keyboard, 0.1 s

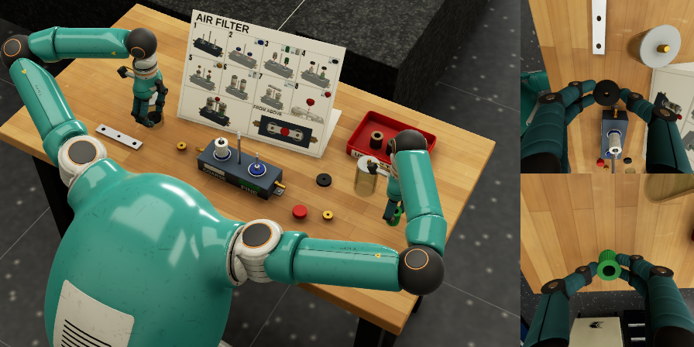R 317 1411 1055, 0 100 0, 50 0 87, 22, tips 0 -19 145, 12 19 146, -12 20 146. L -272 1368 1334, 0 100 0, 50 0 87, 32, tips 0 26 146, 12 -23 147, -12 -24 146. Base. Camera 2337, 0 77 64, 100 0 0

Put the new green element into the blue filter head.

R> a18 r5 w10 x15 L> x15
